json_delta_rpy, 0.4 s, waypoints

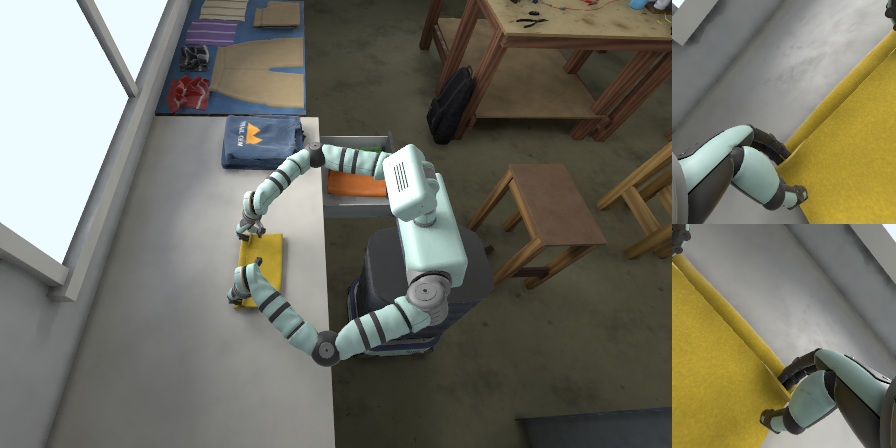R 645 -108 838, -31 0 -95, 95 0 -31, 36, tips 13 14 104, 18 63 105, 4 64 105. L 650 127 838, -31 0 -95, -95 0 31, 36, tips 13 -15 104, 18 -64 105, 4 -64 105. Base. Camera 451 524 1932, -9 -53 -85, -100 7 6

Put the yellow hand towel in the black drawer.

{"right": {"position": {"x": 33.4, "y": 8.8, "z": 11.4}, "rotation": {"roll": -0.1, "pitch": -10.3, "yaw": 0.0}, "thumb": {"thumb_x": 0.0, "thumb_y": 0.1, "thumb_z": 0.0}, "index": {"index_x": 0.0, "index_y": -0.1, "index_z": 0.0}, "middle": {"middle_x": 0.0, "middle_y": 0.1, "middle_z": 0.0}}, "left": {"position": {"x": 33.2, "y": -6.5, "z": 9.9}, "rotation": {"roll": 0.1, "pitch": -10.1, "yaw": 0.0}, "thumb": {"thumb_x": 0.0, "thumb_y": -0.1, "thumb_z": 0.0}, "index": {"index_x": 0.0, "index_y": 0.1, "index_z": 0.0}, "middle": {"middle_x": 0.0, "middle_y": -0.8, "middle_z": -0.2}}, "base": {"forward": 0.2, "left": 0.0, "turn_left": 0.0}}
